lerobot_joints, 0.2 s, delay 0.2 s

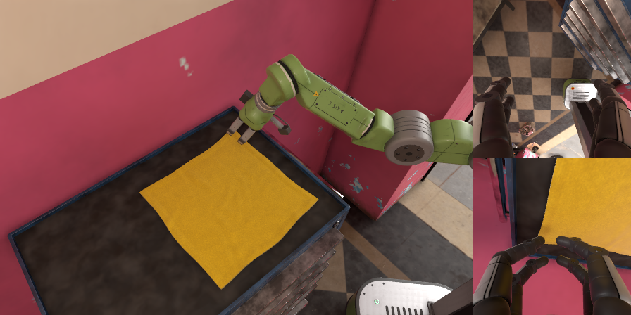R joints 6 27 45 48 132 117 68, 711 -299 1026, 40 -19 -90, 44 90 0, 16, tips 19 -18 144, 18 14 143, -18 14 143, -18 -14 143. L joints 24 38 71 9 73 -162 139, 575 419 1107, 0 0 -100, 0 -100 0, 126, tips 18 74 147, 18 -74 147, -18 -74 147, -18 74 147. Torso joints 707. Camera 650 323 1722, 7 -60 -79, -99 -11 -1
{"right_j1.pos": 5.9, "right_j2.pos": 27.3, "right_j3.pos": 45.4, "right_j4.pos": 48.0, "right_j5.pos": 132.2, "right_j6.pos": 117.2, "right_j7.pos": 68.1, "right_grip.pos": 13, "right_thumb_x.pos": 18.5, "right_thumb_y.pos": -18.3, "right_thumb_z.pos": 144.1, "right_index_x.pos": 18.4, "right_index_y.pos": 14.2, "right_index_z.pos": 143.4, "right_middle_x.pos": -18.4, "right_middle_y.pos": 14.4, "right_middle_z.pos": 143.4, "right_ring_x.pos": -18.4, "right_ring_y.pos": -14.3, "right_ring_z.pos": 143.2, "left_j1.pos": 24.2, "left_j2.pos": 38.2, "left_j3.pos": 70.6, "left_j4.pos": 9.1, "left_j5.pos": 72.8, "left_j6.pos": -162.4, "left_j7.pos": 138.5, "left_grip.pos": 100, "left_thumb_x.pos": 18.4, "left_thumb_y.pos": 74.0, "left_thumb_z.pos": 146.6, "left_index_x.pos": 18.4, "left_index_y.pos": -74.1, "left_index_z.pos": 146.5, "left_middle_x.pos": -18.4, "left_middle_y.pos": -74.1, "left_middle_z.pos": 146.5, "left_ring_x.pos": -18.4, "left_ring_y.pos": 74.1, "left_ring_z.pos": 146.5, "t1.pos": 707.3}

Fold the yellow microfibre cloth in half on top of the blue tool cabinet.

{"right_j1.pos": 7.3, "right_j2.pos": 40.1, "right_j3.pos": 35.2, "right_j4.pos": 39.6, "right_j5.pos": 128.9, "right_j6.pos": 113.8, "right_j7.pos": 82.4, "right_grip.pos": 23, "right_thumb_x.pos": 18.5, "right_thumb_y.pos": -22.7, "right_thumb_z.pos": 146.9, "right_index_x.pos": 18.4, "right_index_y.pos": 22.8, "right_index_z.pos": 147.1, "right_middle_x.pos": -18.4, "right_middle_y.pos": 23.3, "right_middle_z.pos": 147.1, "right_ring_x.pos": -18.4, "right_ring_y.pos": -23.0, "right_ring_z.pos": 147.0, "left_j1.pos": 24.3, "left_j2.pos": 38.2, "left_j3.pos": 70.7, "left_j4.pos": 9.0, "left_j5.pos": 72.8, "left_j6.pos": -162.5, "left_j7.pos": 138.5, "left_grip.pos": 100, "left_thumb_x.pos": 18.4, "left_thumb_y.pos": 74.0, "left_thumb_z.pos": 146.6, "left_index_x.pos": 18.4, "left_index_y.pos": -74.1, "left_index_z.pos": 146.5, "left_middle_x.pos": -18.4, "left_middle_y.pos": -74.1, "left_middle_z.pos": 146.5, "left_ring_x.pos": -18.4, "left_ring_y.pos": 74.1, "left_ring_z.pos": 146.5, "t1.pos": 707.3}
